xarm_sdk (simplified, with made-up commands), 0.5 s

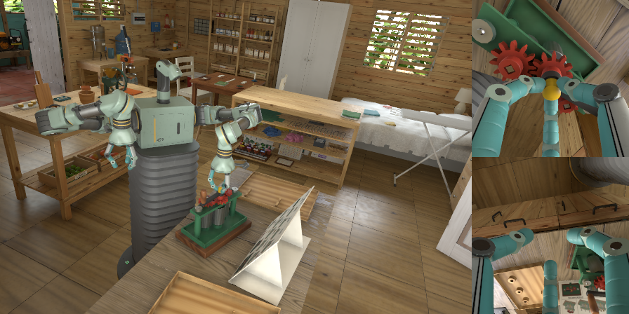R 409 -282 327, 1 0 -100, 7 100 0, 46, tips 0 -31 147, 27 15 147, -27 16 146. L 559 61 230, 0 -1 -100, 100 -2 0, 15, tips 0 17 146, 13 -7 145, -13 -7 145. Base. Camera 1514 -505 910, -76 49 -43, 50 86 10
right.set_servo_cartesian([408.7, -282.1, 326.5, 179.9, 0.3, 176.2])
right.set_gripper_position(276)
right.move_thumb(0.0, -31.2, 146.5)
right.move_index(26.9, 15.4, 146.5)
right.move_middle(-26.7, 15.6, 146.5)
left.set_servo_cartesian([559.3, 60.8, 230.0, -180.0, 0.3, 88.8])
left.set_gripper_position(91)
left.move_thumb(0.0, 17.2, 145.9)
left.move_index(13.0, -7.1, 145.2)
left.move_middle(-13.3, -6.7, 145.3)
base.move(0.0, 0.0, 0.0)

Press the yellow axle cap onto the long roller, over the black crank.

right.set_servo_cartesian([408.2, -282.2, 326.9, 179.9, 0.3, 176.2])
right.set_gripper_position(275)
right.move_thumb(0.0, -31.3, 146.5)
right.move_index(27.0, 15.4, 146.5)
right.move_middle(-26.7, 15.9, 146.4)
left.set_servo_cartesian([559.1, 61.4, 236.7, -179.7, 0.2, 88.8])
left.set_gripper_position(10)
left.move_thumb(0.0, 12.9, 144.2)
left.move_index(8.3, -4.1, 142.6)
left.move_middle(-7.8, -4.7, 142.8)
base.move(0.0, -0.2, 0.0)
